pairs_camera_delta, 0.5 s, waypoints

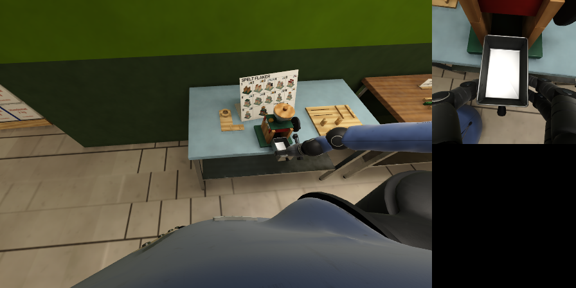R 415 52 952, -5 14 99, 99 -12 7, 83, tips 0 -55 177, 15 51 178, -15 51 178. Base. Camera 892, -1 -54 -84

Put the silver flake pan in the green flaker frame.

position x=-2 y=-9 z=+8 rotation rx=+1.2 ry=-0.5 rz=+0.2 grip=-15 thumb thumb_x=+0 thumb_y=+29 thumb_z=-5 index index_x=+0 index_y=-25 index_z=-4 middle middle_x=+0 middle_y=-24 middle_z=-3 | base forward=+0 left=+0 turn_left=+0.0
